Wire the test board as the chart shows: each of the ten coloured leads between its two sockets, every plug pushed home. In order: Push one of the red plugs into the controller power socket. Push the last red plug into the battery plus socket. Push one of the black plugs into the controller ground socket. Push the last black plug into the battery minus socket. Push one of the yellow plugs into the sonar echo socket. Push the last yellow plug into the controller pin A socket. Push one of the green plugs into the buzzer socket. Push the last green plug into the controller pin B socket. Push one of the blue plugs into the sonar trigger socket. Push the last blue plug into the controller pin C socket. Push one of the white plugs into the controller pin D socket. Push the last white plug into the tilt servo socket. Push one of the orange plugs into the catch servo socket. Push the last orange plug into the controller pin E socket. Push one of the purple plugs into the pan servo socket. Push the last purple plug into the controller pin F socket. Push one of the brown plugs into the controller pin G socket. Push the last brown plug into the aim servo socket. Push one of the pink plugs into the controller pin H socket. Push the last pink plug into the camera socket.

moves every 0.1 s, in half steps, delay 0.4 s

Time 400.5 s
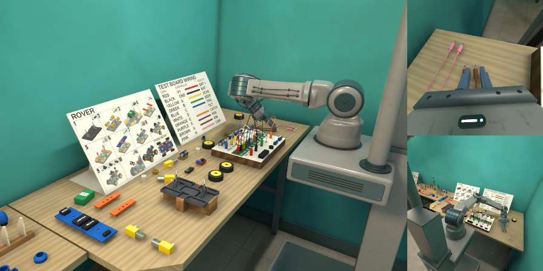C523 R596647636572568487481501402022e542578561

R502510499499506502500
R502512501499506502500
R500514500
R500512500
R500512500
R500512500
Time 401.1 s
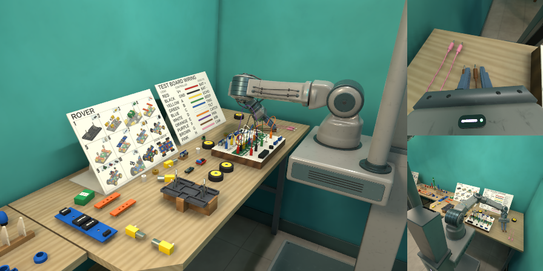C523 R596649636571569485479500402022e543579563

R500512500
R500512500
R500512500
R500500500
hold
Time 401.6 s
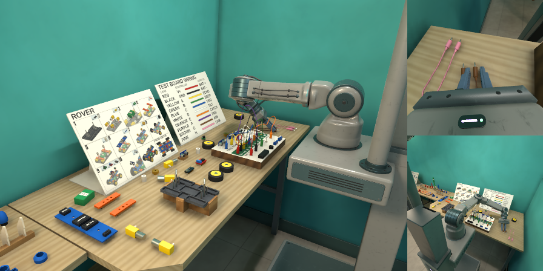C523 R596652636571569484478500402022e543580563

hold
hold
hold
hold
R502500501500500500478
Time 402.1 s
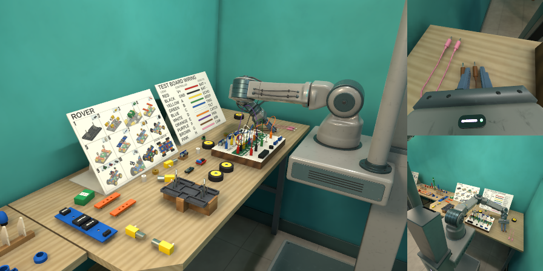C523 R596652636571569484478500402021e543581563

hold
hold
hold
hold
hold
R500496500
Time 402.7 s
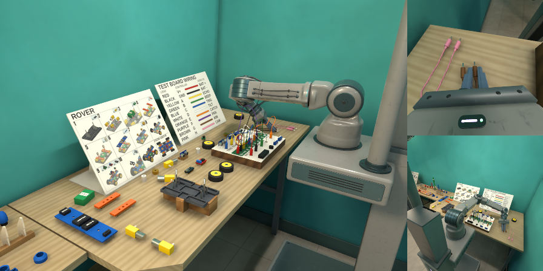C523 R596652636571569484478500402010e543581564

R500492500
R500484500502498501500
R500476500502494501500
R498468501501486502500
R499464502499480504500
R501464504500474506500
R500466506500468508500
R500470506500464508500
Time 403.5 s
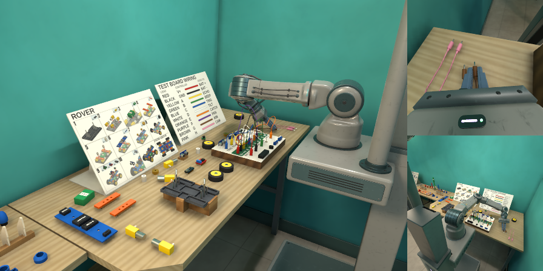C523 R596648636571569487481501402010e542579562

R500472506500462508500
R498472506500462508500
R498472506497462510500
R498472506497460510500
R500472506497460510500e512418487
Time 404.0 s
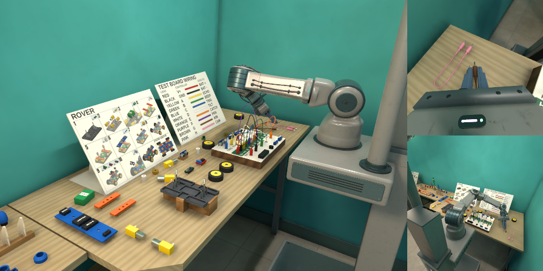C523 R597640637567574505507500400010e538569555

R500472506496462509500e520412493
R500472506496462509500
R500474506494462509500
R499472504494460507500
R498472506494460507500
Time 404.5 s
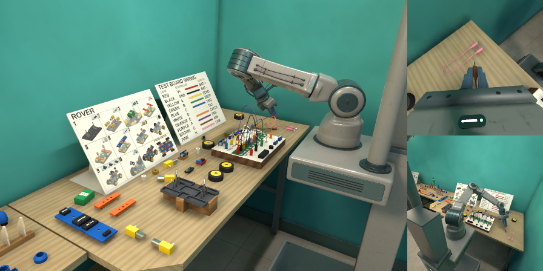C523 R596633639556579525541500409010e538552548

R498474506494462509500e555418512
R500474506492462508500e562420514
R498474506492460506500e574418517
R499472504492460506500e578422517
R499472504492462506500e575432514
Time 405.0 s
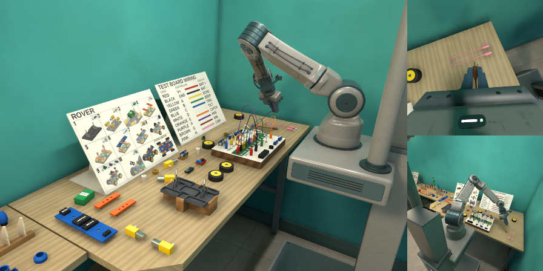C523 R596625641537585538571500430010e550525550

R499472504490462506500
R499472504491460504500
R499472502491460504500
R498472499489460503500e562462506
R496472499489462503500
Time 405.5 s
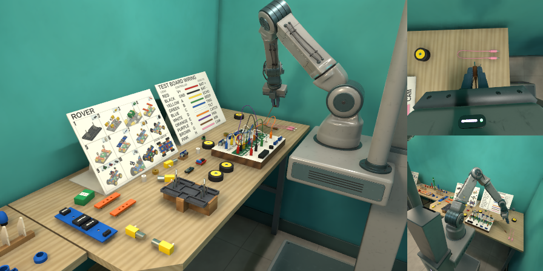C523 R596619642521588542589500455010e565510553

R496474501489462503500
R498474499489462501500
R498472499489460501500
R496472499490460499500
R498472499490460499500
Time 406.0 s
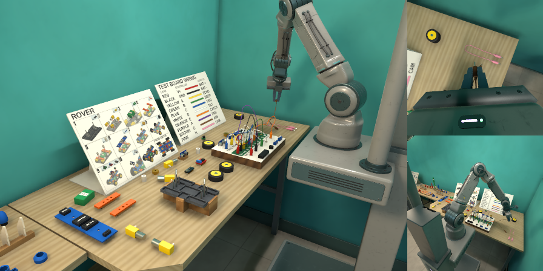C523 R595612642505592539599500488010e582499555

R498472499490462497500
R501472498490462497500
R499472498490462497500e508498500
R499472498490462497500
R496472499491460496500
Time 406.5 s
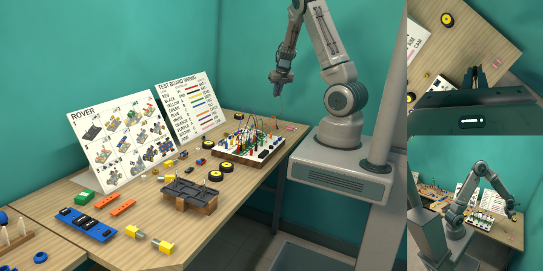C523 R595604642492595529596500526010e595494556

R498472499491460496500
R500472500491462496500e497502503
R501472498493462494500e491504502
R497472497494460492500e489504501
R499472496494460492500e487506501
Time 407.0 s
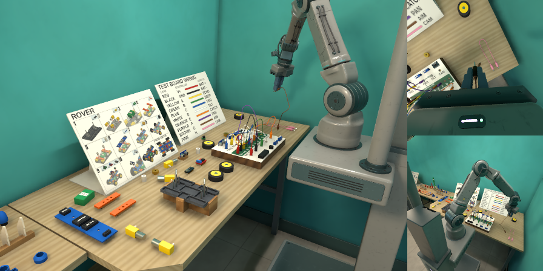C523 R595597641488598519584500555010e597493556

R499474496494462492500e483506502
R500474494494462492500e478508498
R500474494494462492500e474508497
R498476491494462492500e469510494
R497476489496462491500e467508491
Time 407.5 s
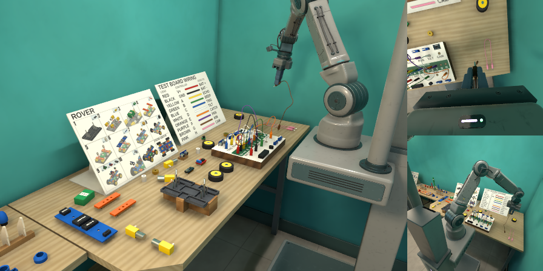C523 R594590641490599508557499582010e595494557

R497476487496462491500e466508487
R499476487498462491500e469506486
R499478487498464491500e473504485
R500480485498468491500e477502484
R499482487498472491500e479504484
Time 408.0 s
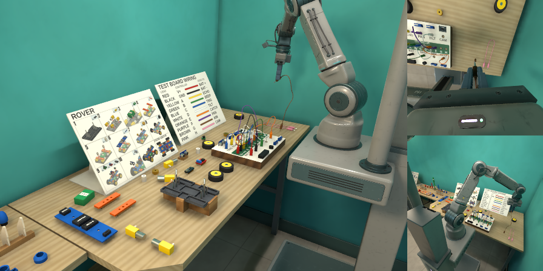C523 R594583638496600502526499596010e587496555

R501486490500474494500e481504485
R500488492500478494500e485502486
R500490492499482496500e487500488
R500492494499486496500e488502491
R499494496501490496500e488504491
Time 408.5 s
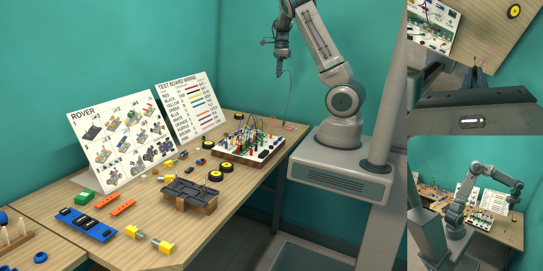C523 R594579635502600500501500600010e582496551

R499496496501492498500
R501496498e490504497
hold
hold
hold
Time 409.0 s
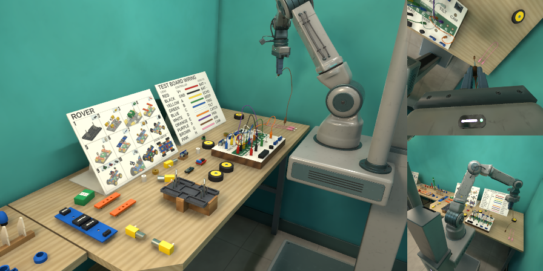C523 R594577634506600501487499599010e579497548

hold
R500500500
hold
hold
hold
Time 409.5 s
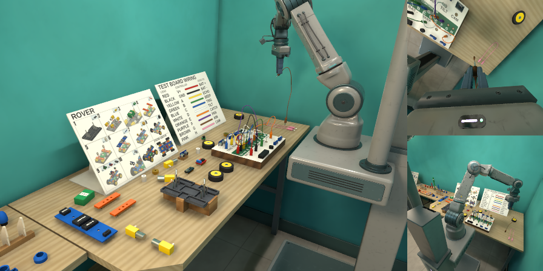C523 R594576633506600501486500599010e578498548

hold
hold
hold
hold
R502502501
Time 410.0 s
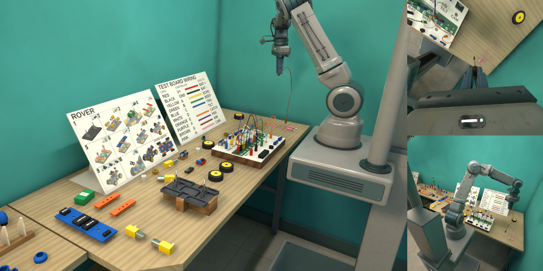C523 R594576633506600501486500599010e578498548

R503506503
R505512503
R505518505
R503524505501500498500
R499530504501502496500
R494534500502504494500
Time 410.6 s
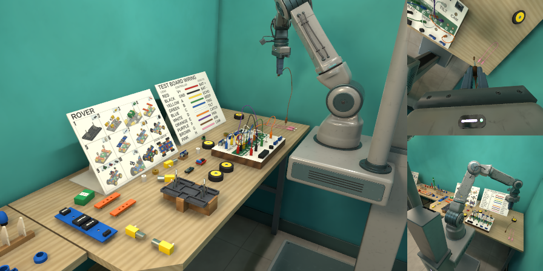C523 R594577634506600501486500599010e578498548

R491538496502506494500
R485542494501506490500
R480546491501508488500
R471550486502512484500e432550490
R464548480501516482500e418562482
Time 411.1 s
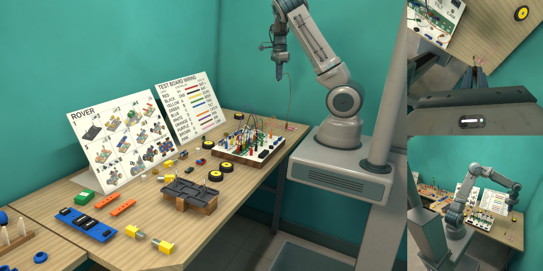C523 R594584634509600502488499599010e575500550

R451544475500518475500
R446540471499522471500
R442540468500524469500
R443540466498524468500
R443544466496524470500
